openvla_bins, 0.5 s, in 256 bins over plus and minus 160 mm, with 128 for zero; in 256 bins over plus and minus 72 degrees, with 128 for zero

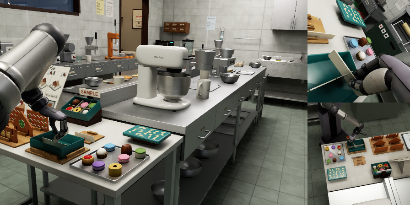R -347 118 976, 0 97 25, 100 1 -2, 0, tips 13 33 104, 18 43 105, 4 43 104, -11 40 103. Base. Camera 441, 4 -97 -25

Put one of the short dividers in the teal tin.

127 137 132 126 134 130 0 128 128 128 128 128 128 128 128 128 128 128 128 128 128 128
